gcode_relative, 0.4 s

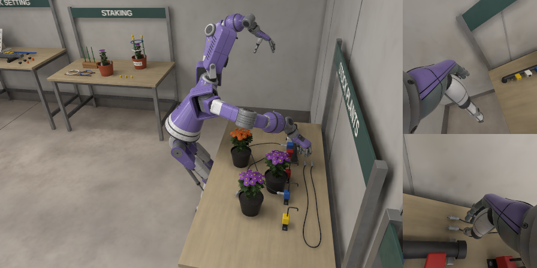R 611 -324 98, 9 11 -99, 84 -54 2, 17, tips 15 31 124, 24 63 125, 6 63 126, -10 41 66. L 430 222 527, 0 0 -100, -100 0 0, 96, tips 15 12 123, 21 -106 124, 4 -106 125, -13 -107 122. Base. Camera 134 -1840 1231, -6 84 -54, 100 4 -5

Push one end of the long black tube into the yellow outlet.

T1 G91 G1 X17.1 Y6.8 Z-2.4 A-2.5 B3.3 C15.3 S16.7
